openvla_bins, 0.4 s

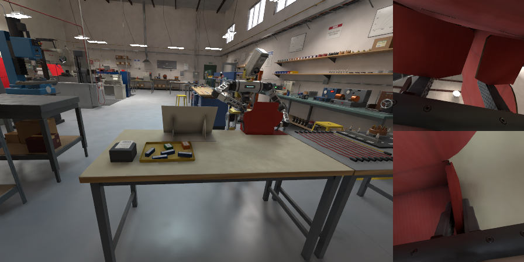R 448 -14 1508, 2 98 -21, -99 0 -11, 15. L 671 -68 1539, -96 4 -27, 27 32 -91, 72. Base. Camera 485, 5 -95 -32

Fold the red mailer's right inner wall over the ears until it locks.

127 125 127 129 128 127 10 128 128 128 128 128 128 167 128 128 128
